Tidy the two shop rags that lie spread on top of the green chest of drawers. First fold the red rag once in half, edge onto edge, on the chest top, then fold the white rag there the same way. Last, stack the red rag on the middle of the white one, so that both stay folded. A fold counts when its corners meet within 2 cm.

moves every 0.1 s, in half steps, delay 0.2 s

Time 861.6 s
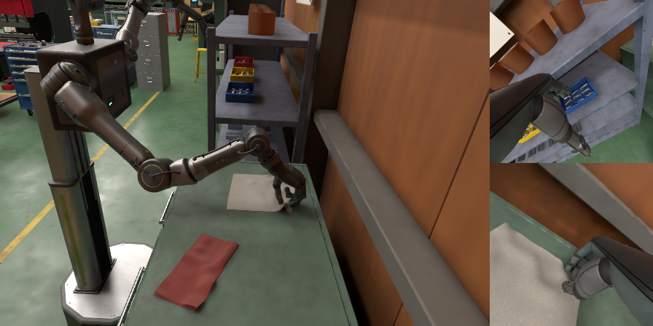C528 R543653473501600500600499494017t518536649i528571649m507569649r488548579l474547571e438630468 L439554675500600500400500502114t518513647i525376648m505375649r485375645l467377622e355524735

Ri500493500m500495500
Ri500498499m500495500
Rm500494500
Rm500495499
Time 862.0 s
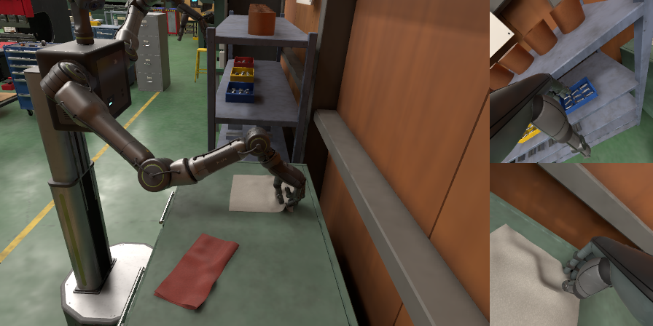C528 R544653473501600500600499493010t518537649i529567651m507563649r488548579l474547571e438630468 L439554675500600500400500502114t518513647i525376648m505375649r485375645l467377622e354523735

R494510496t500507499i499495500m500499499r500500499l501500499
Rt500512497i499492499m500498498r500500497l501500497
Rt501516495i498490497m499496497r500500496
Rt501514495i499492497m499494497l501500497
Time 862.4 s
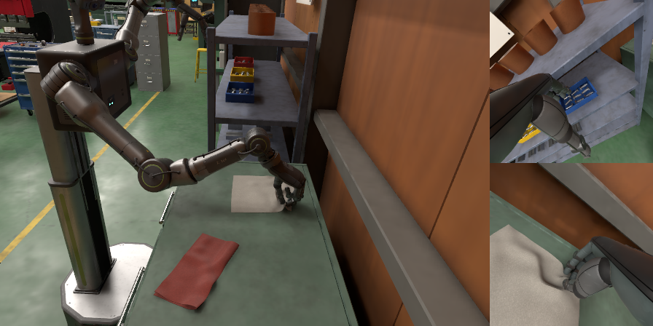C528 R543653473501600500600499494001t518542648i528564649m507559648r488548578l475547571e438630468 L439554675500600500400500502114t518513647i525376648m505375649r485375645l467377622e354523735

Rr500500497l501501497
R494512496r500500497l501501497
Rr500500497l500500497
Rr500501497l500500497
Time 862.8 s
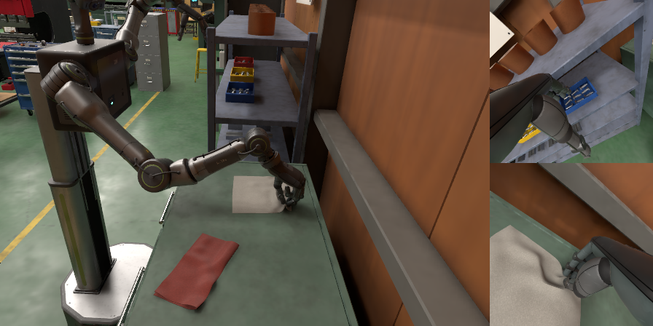C528 R543653473501600500600499493000t518543647i528561649m507560648r488548574l475547566e438630468 L439554675500600500400500502114t518513647i525376648m505375649r485375645l467377622e355523735

Rr500501497
Rr500501497l500501497
Rr499501497
hold
